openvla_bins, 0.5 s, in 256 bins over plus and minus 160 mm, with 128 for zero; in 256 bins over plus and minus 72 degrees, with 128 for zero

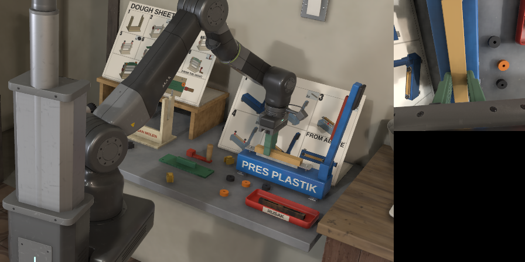R 225 58 1838, -10 91 40, -52 30 -80, 23. Base. Camera 866, 10 -91 -40

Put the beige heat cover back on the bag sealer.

127 137 133 129 128 128 95 128 128 128
